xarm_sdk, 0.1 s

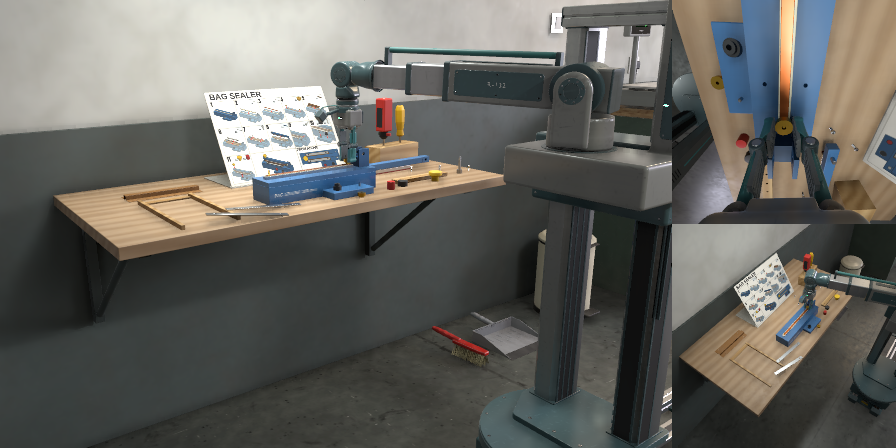R 259 -598 913, 0 0 -100, 7 -100 0, 22. Base. Camera 1324 870 1227, -55 -79 -27, -82 57 -1
arm.set_servo_cartesian([259.0, -598.2, 913.0, 180.0, -0.1, 4.1])
arm.set_gripper_position(192)
base.move(0.0, 0.0, 0.0)

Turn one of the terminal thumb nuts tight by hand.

arm.set_servo_cartesian([259.0, -598.2, 913.0, 180.0, -0.1, -33.9])
arm.set_gripper_position(84)
base.move(-0.1, 0.0, 0.0)
